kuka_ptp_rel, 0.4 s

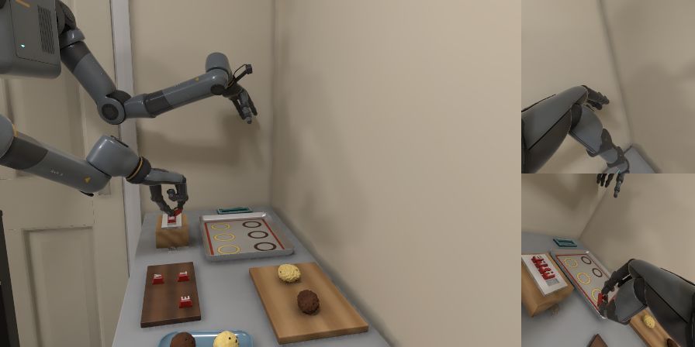R joints 14 48 -72 103 -33 -31 85, 437 -42 140, 23 17 -96, 84 47 28, 5, tips 17 30 123, 25 61 125, 6 44 66, -13 42 59. L joints 25 11 -11 87 -31 -90 96, 658 322 353, 41 7 -91, -17 -97 -15, 96, tips 17 13 122, 29 -106 123, 6 -107 125, -18 -107 121. Torso joints 946. Camera 548 -963 418, 11 97 -20, 99 -11 1

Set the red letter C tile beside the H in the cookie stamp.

R: PTP_REL {A1 -3.71, A2 -15.91, A3 1.27, A4 -2.69, A5 4.78, A6 -20.54, A7 6.55}
R: GRIP(0.0)
L: PTP_REL {A1 0.01, A2 0.00, A3 0.01, A4 0.10, A5 0.00, A6 -0.07, A7 -0.06}
